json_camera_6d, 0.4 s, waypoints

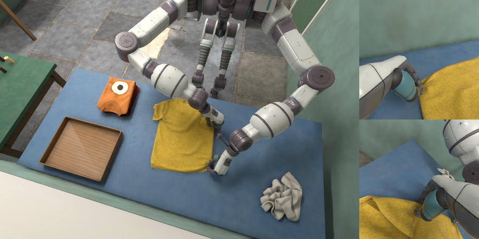R 198 38 1094, -5 54 84, 93 34 -16, 3, tips 21 41 153, 24 75 155, 9 54 93. L 168 262 1010, -39 29 87, 17 -91 38, 0, tips 23 -48 151, 25 -68 152, 9 -55 80. Base. Camera 1053, -2 -40 -92
{"right": {"position": [0.198, 0.038, 1.094], "rotation": [0.371, -0.774, 0.513, 0.927, 0.337, -0.163], "gripper": 0.003, "thumb": [0.021, 0.041, 0.153], "index": [0.024, 0.075, 0.155], "middle": [0.009, 0.054, 0.093]}, "left": {"position": [0.168, 0.262, 1.010], "rotation": [-0.903, -0.303, -0.305, 0.174, -0.906, 0.385], "gripper": 0.000, "thumb": [0.023, -0.048, 0.151], "index": [0.025, -0.068, 0.152], "middle": [0.009, -0.055, 0.080]}, "base": [0.000, 0.000, 0.000]}

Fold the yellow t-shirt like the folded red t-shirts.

{"right": {"position": [0.198, 0.037, 1.093], "rotation": [0.371, -0.774, 0.513, 0.927, 0.337, -0.162], "gripper": 0.000, "thumb": [0.024, 0.061, 0.147], "index": [0.027, 0.056, 0.149], "middle": [0.009, 0.053, 0.089]}, "left": {"position": [0.168, 0.259, 1.013], "rotation": [-0.903, -0.303, -0.305, 0.175, -0.907, 0.383], "gripper": 0.000, "thumb": [0.024, -0.064, 0.144], "index": [0.028, -0.052, 0.146], "middle": [0.009, -0.056, 0.078]}, "base": [0.000, 0.000, 0.000]}
